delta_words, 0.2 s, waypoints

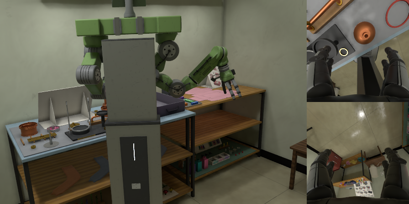R 448 389 1554, 34 94 3, -8 0 100, 126, tips 18 -74 147, 18 74 147, -18 74 147, -18 -74 147. L -260 499 1812, 0 100 0, 100 0 0, 126, tips 18 74 147, 18 -74 147, -18 -74 147, -18 74 147. Base. Camera 1454, -1 26 96, 100 4 0

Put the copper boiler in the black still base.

R down 1t500500500i500500500m500500500r500500500 L left 1 down 1 away 11 tipaway 1 ccw 2 B500500500
